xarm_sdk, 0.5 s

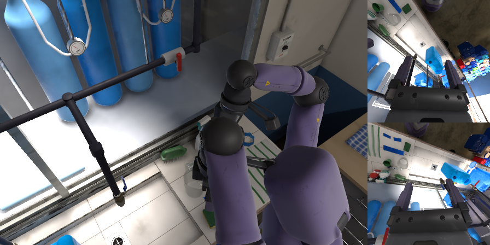R 205 -218 1678, 3 22 -97, 31 93 22, 68. L 223 -46 1728, 0 0 -100, 0 100 0, 68. Camera 233 203 2247, 12 -61 -78, -98 -19 0
right.set_servo_cartesian([204.8, -217.8, 1678.2, 167.1, -2.1, 162.2])
right.set_gripper_position(850)
left.set_servo_cartesian([223.5, -46.4, 1727.7, 180.0, -0.1, -179.9])
left.set_gripper_position(850)

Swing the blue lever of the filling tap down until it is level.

right.set_servo_cartesian([248.0, -229.6, 1608.2, 148.9, -13.0, 139.4])
left.set_servo_cartesian([223.7, -45.2, 1727.8, 180.0, 0.0, -179.9])
